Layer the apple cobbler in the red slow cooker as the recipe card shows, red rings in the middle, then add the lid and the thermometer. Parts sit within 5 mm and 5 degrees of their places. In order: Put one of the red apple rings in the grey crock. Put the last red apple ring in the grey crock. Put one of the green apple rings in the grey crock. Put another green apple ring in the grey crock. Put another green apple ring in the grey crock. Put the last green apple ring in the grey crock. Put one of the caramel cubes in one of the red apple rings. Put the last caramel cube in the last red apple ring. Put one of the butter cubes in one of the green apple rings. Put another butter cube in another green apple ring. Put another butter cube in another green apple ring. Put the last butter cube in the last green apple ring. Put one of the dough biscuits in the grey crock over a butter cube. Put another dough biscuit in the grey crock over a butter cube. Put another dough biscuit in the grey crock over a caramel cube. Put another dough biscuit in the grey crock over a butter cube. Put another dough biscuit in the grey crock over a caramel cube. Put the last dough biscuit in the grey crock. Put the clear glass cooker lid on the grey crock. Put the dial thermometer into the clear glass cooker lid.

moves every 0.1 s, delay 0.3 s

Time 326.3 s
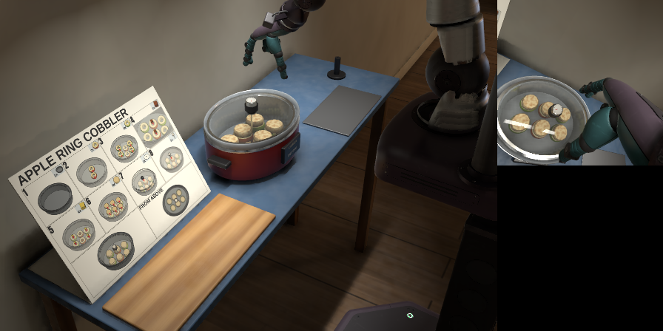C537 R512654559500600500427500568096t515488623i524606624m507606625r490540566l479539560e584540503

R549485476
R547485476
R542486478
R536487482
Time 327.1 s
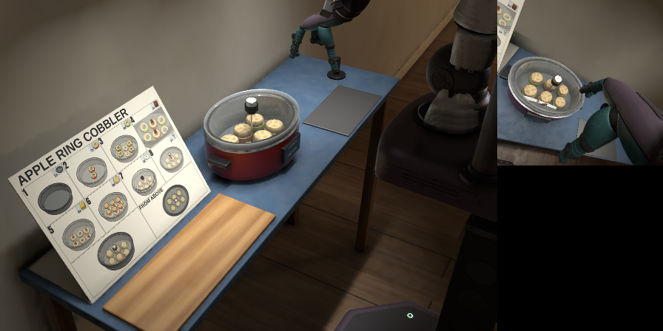C537 R539644545500600501427499568096t515488623i524606624m507606625r490540566l479539560e611540479

hold
hold
hold
hold
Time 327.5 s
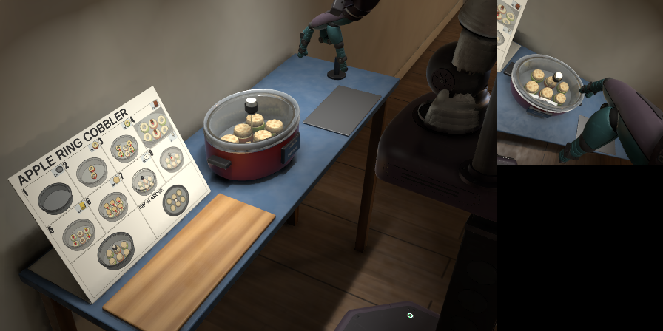C537 R541643544500600500427500568096t515488623i524606624m507606625r490540566l479539560e614541476

hold
hold
hold
hold
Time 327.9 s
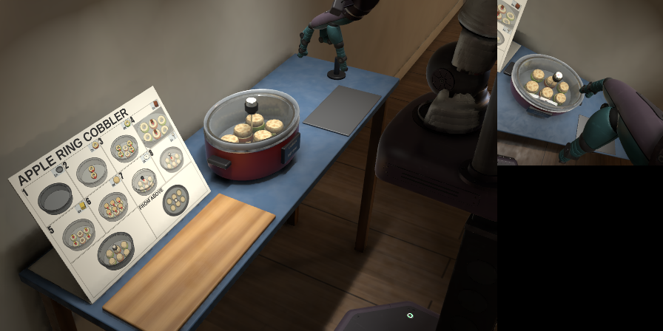C537 R541643544500600500427500568096t515488623i524606624m507606625r490540566l479539560e614541476

hold
hold
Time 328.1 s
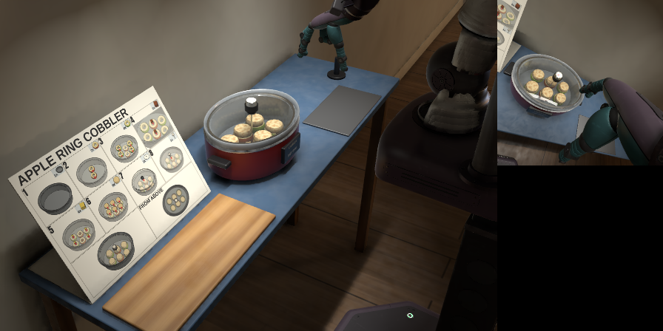C537 R541643544500600500427500568096t515488623i524606624m507606625r490540566l479539560e614541476

hold
hold
hold
hold
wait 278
done
